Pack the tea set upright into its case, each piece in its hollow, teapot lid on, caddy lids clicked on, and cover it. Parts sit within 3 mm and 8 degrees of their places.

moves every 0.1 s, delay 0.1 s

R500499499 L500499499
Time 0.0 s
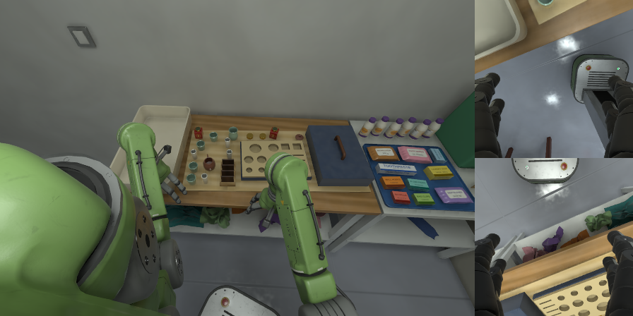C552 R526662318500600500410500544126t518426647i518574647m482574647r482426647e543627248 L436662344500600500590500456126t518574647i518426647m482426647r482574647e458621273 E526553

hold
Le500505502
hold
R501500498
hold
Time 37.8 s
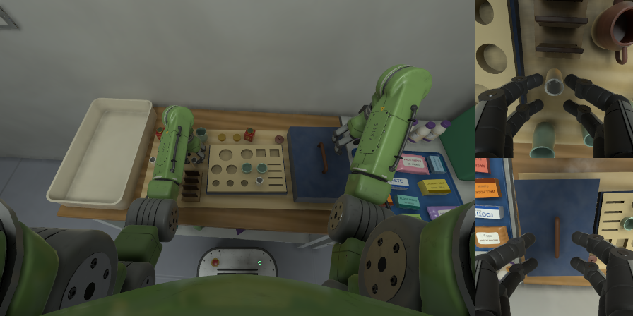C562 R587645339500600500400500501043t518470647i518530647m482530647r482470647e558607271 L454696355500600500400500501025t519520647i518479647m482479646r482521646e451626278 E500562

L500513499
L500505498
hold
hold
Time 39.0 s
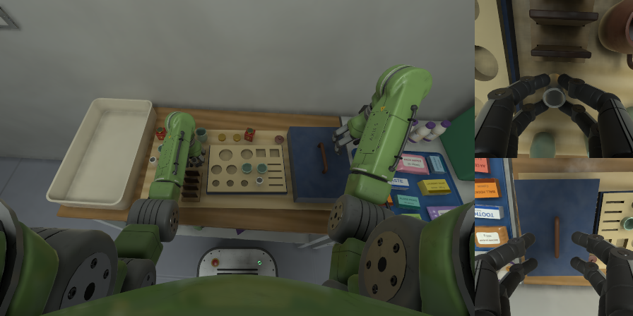C562 R587645339500600500400500501043t518470647i518530647m482530647r482470647e558607271 L454700355500600500400500500005t519511647i518489647m482488647r482512647e451627278 E500562

Lt500495498i500507497m500507497r500493497
L499496500t499500500i500501500m500501500r500499500
L499491500i500498501
L500480499
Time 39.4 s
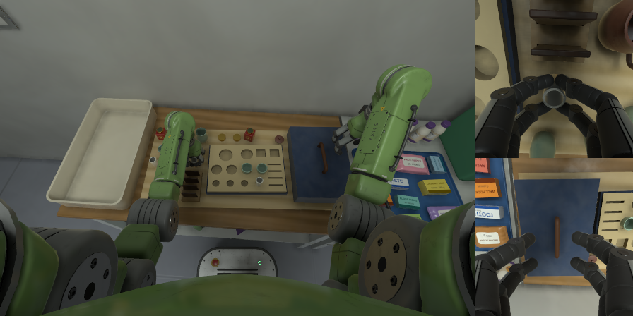C562 R587645339500600500400500501043t518470647i518530647m482530647r482470647e558607271 L454699355500600500400500501002t518510646i518491646m482490646r482510646e451627278 E500562

L501469498i500498501m500500501r500500501
L508463496
L517465491
L531476485i500501500
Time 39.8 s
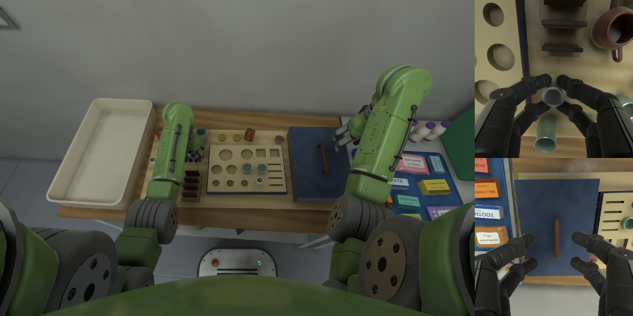C562 R587645339500600500400500501043t518470647i518530647m482530647r482470647e559607271 L457685354500600501400500500005t518510647i518489647m482489647r482510647e452623276 E500562

L542488480t501500500m500501499
L549496477
L550499477
L549500477
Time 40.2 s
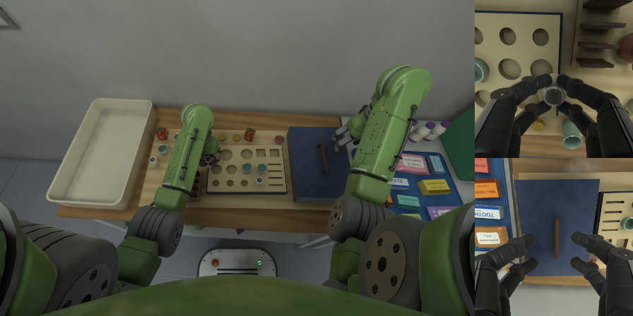C562 R587645339500600500400500501043t518470647i518530647m482530647r482470647e558607272 L478682344500600501400500500004t519510647i518490647m482490646r482511647e456623270 E500562

L549500478
L549500477
L548502478
L543509479
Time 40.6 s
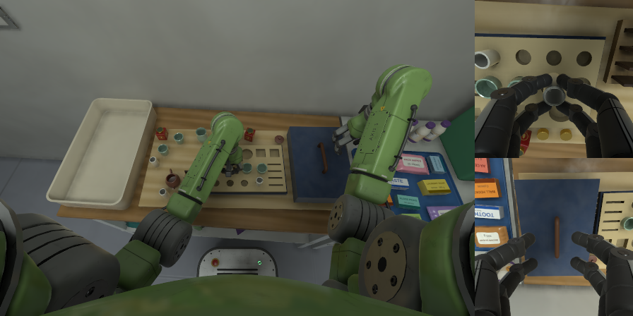C562 R587645339500600500400500501043t518470647i518530647m482530647r482470647e558607272 L496682336500600501400500500004t519510647i518490647m482490646r482511647e460622268 E500562

L535515483
L520520489
L507520496
L500512499
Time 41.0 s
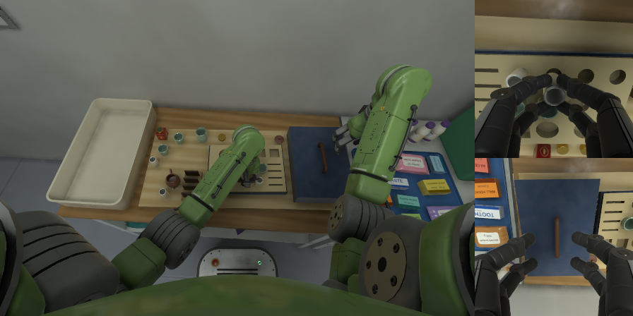C562 R587645339500600500400500501043t518470647i518530647m482530647r482470647e558607272 L506691332500600500400500500004t519510647i518490647m482490646r482511647e463623268 E500562

L499504499
hold
hold
L499499499
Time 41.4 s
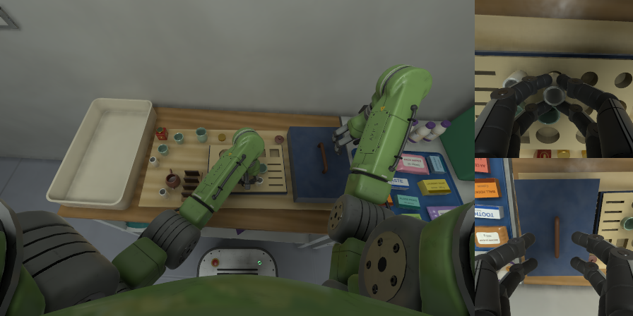C562 R587645339500600500400500501043t518470647i518530647m482530647r482470647e558607272 L506691332500600500400500500004t519510647i518490647m482490646r482511647e463624268 E500562

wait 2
L498499500500500501500
hold
L499500499
L499504499
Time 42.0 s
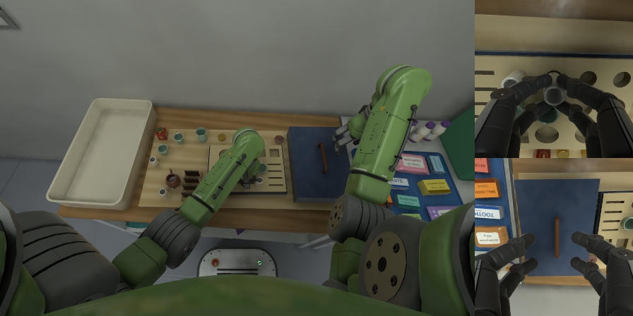C562 R587645339500600500400500501043t518470647i518530647m482530647r482470647e558607272 L506691332499600500400499500004t519510647i518490647m482490646r482511647e463624268 E500562

L499508499
L499511499
L500511499
L500507499
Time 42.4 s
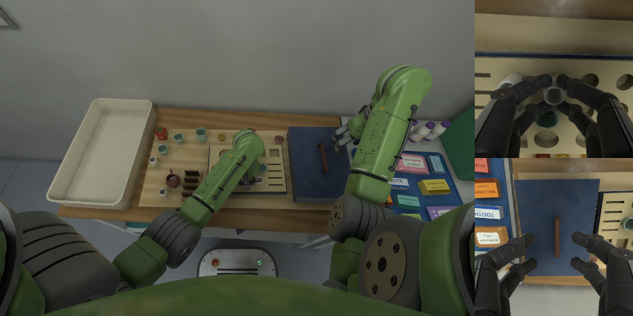C562 R587645339500600500400500501043t518470647i518530647m482530647r482470647e558607272 L506695332499600500400499500004t519510647i518490647m482490646r482511647e463625268 E500562

L499502499
hold
hold
L499499499t499502500i500497499m500497500r500502499
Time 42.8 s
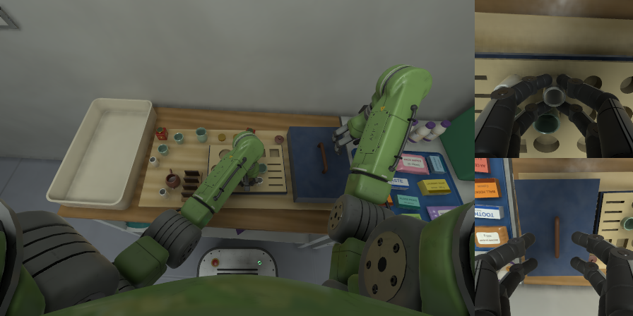C562 R587645339500600500400500501043t518470647i518530647m482530647r482470647e558607272 L506696332499600500400499501004t519510647i518490647m482490646r482510647e463625268 E500562

Lt499508500i500492499m500492500r500508499
L500498499t500510500i500489500m500489500r500510500
L499497499r500509500
L499497499
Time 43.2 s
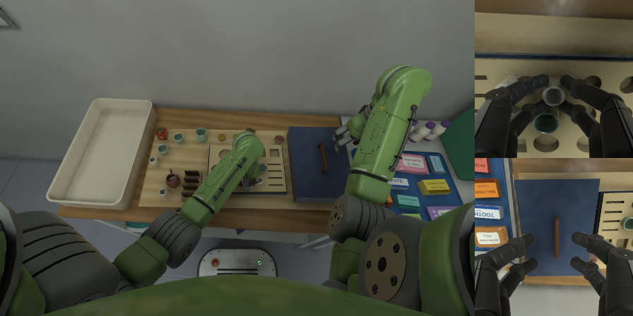C562 R587645339500600500400500501043t518470647i518530647m482530647r482470647e558607272 L506696332499600500400499500022t519519647i518481647m482481646r482519647e463625268 E500562

L499494499i500498500
L497483499t500501500
L492474498
L474476496
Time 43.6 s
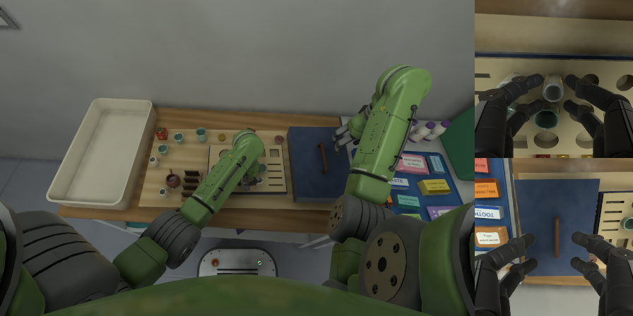C562 R587645339500600500400500501043t518470647i518530647m482530647r482470647e558607272 L505691332500600500400500501025t519521647i518479647m482479646r482521646e462623267 E500562

L456486494
L445495493
L442499493
L442502493
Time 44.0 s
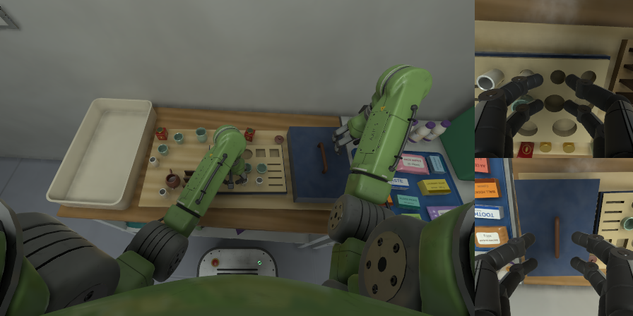C562 R587645339500600500400500501043t518470647i518530647m482530647r482470647e559607272 L485686330500600500400500501026t519521647i518479647m482479646r482521646e454624258 E500562

L442502493500500500500
L442502493
L442502494
L441503495
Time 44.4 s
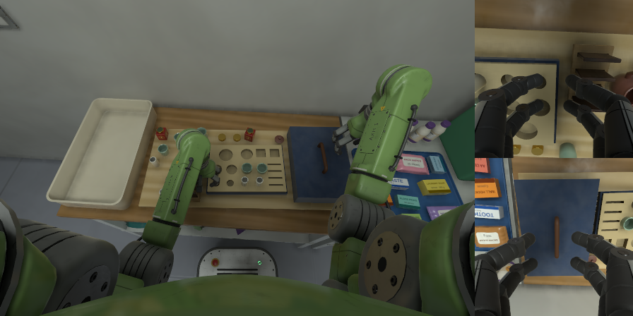C562 R587645339500600500400500501043t518470647i518530647m482530647r482470647e559607272 L464686327501600500400501501026t519521647i518479647m482479646r482521646e450625251 E500562

L441502495
L440502492
L441502487
L450502485
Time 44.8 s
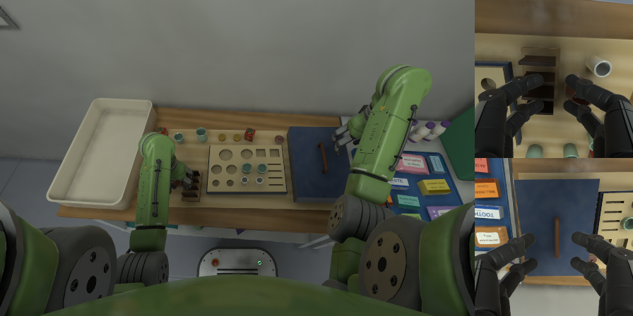C562 R587645339500600500400500501043t518470647i518530647m482530647r482470647e559607272 L439687325501600500400501501026t519521647i518479647m482479646r482521646e450625248 E500562

L462501487
L479501492
L492501497
L499500499
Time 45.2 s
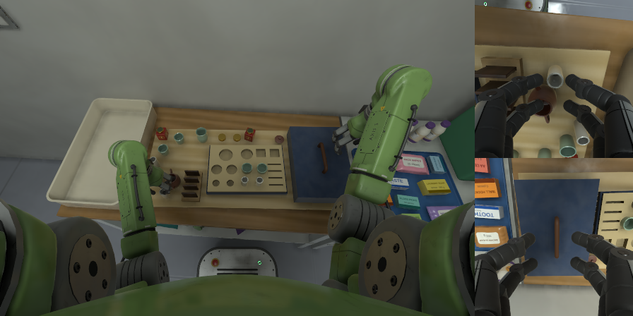C562 R587645339500600500400500501043t518470647i518530647m482530647r482470647e559607272 L426688321501600500400501501026t519521647i518479647m482479646r482521646e450626248 E500562

hold
hold
hold
L500513499
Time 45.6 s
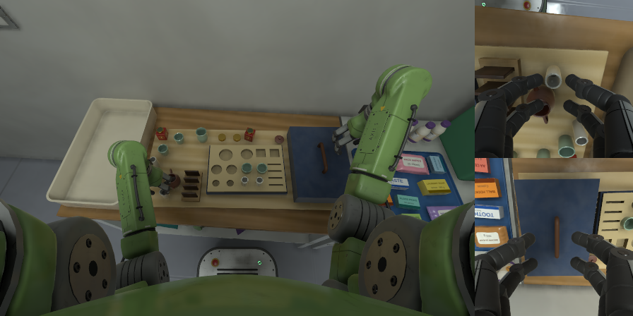C562 R587645339500600500400500501043t518470647i518530647m482530647r482470647e559607272 L426688321500600500400500501026t519521647i518479647m482479646r482521646e450626247 E500562

L500526500
L500529500
L500523500
L500514499
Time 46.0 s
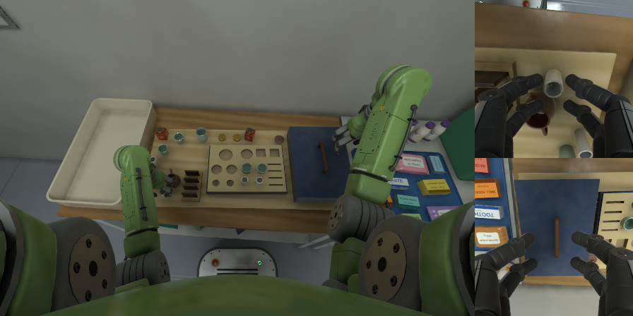C562 R587645339500600500400500501043t518470647i518530647m482530647r482470647e559607272 L426698321500600500400500501026t519521647i518479647m482479646r482521646e450629248 E500562

hold
hold
hold
Lt500497500i500503500m500502500r500497500
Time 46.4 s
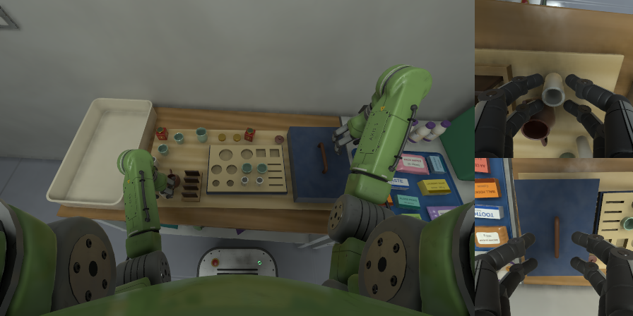C562 R587645339500600500400500501043t518470647i518530647m482530647r482470647e559607272 L426700321500600500400500501026t519521647i518479647m482479646r482521646e450629248 E500562

Lt500495500i500505500m500504500r500495500
Lt500495500i500505500m500504500
Lt500495500i500505500m500504500r500495500
Lt500495500i500505500m500505500r500495500
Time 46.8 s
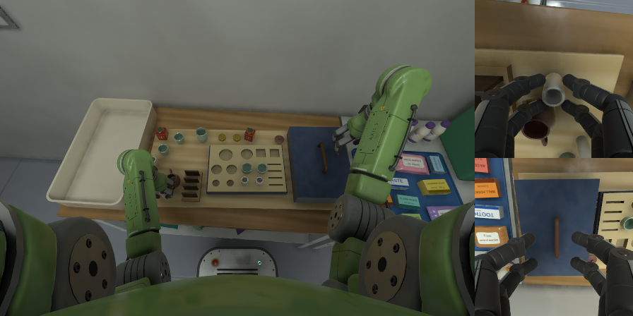C562 R587645339500600500400500501043t518470647i518530647m482530647r482470647e559607272 L426700321500600500400500501016t519516647i518484647m482483646r482516647e450629248 E500562

Lt500495500i500505500r500495500
Lt500496500i500505500m500505500r500495500
Lt500499500i500501500m500501500r500499500
Lt500496499i500507498m500506498r500494498
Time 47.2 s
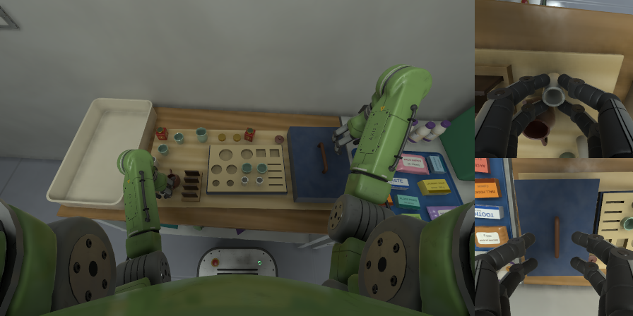C562 R587645339500600500400500501043t518470647i518530647m482530647r482470647e559607272 L426700321500600500400500501006t519511647i518489647m482487646r482511647e450629248 E500562

Lt500495498i500507497m500507497r500493497
L500499499i500507497m500506498
L500497499m500504499
L500492499
